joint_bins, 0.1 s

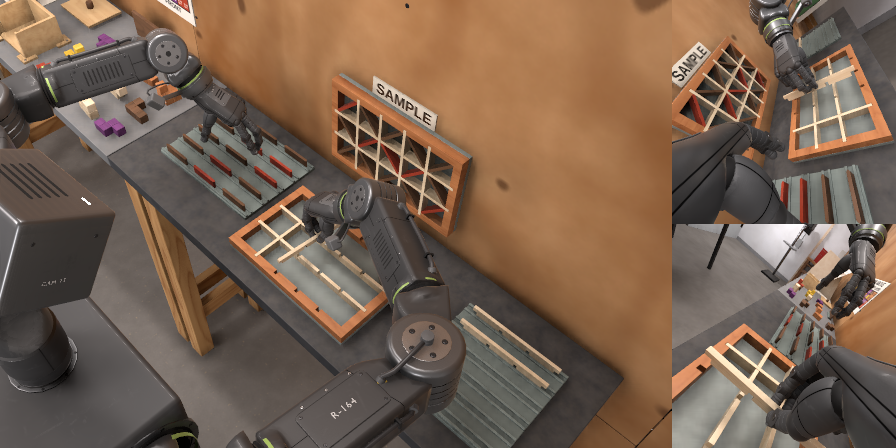R joints 85 12 -95 71 116 -49 -41, 532 103 72, -5 10 -99, 3 99 10, 1, tips 13 32 105, 18 46 104, 4 45 101, -9 33 55, -17 33 50. L joints 89 70 -85 90 115 -66 -45, 528 331 143, 0 0 -100, -50 86 0, 81, tips 13 11 103, 20 -89 104, 6 -90 105, -8 -33 56, -18 -33 50. Torso joints 704. Base. Camera 41 -435 995, 45 45 -78, 71 -70 0

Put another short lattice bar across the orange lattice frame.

126 126 129 125 128 127 125 0 128 128 128 128 128 128 128 128 128 128 128 128 128 128 128 128 128 128 128 128 128 128 255 128 128 128 128 128 128 128 128 128 128 128 128 128 128 128 128 128 128 128
